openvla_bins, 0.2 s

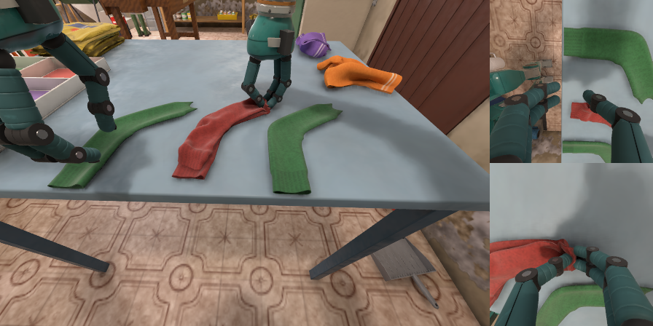R 41 -136 384, -4 68 74, 86 -35 37, 0, tips 0 -7 142, 12 11 145, -12 10 145. L -175 -33 199, -1 66 75, 4 -75 66, 34, tips 0 26 146, 12 -25 147, -12 -25 147. Base. Head 0 49. Camera 215, 0 -66 -75

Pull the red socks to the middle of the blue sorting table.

127 126 124 129 130 126 1 128 128 128 128 128 128 128 128 128 128 128 128 128 128 128 69 128 128 128 128 128 128 128 128 128 128 128 128 128 128
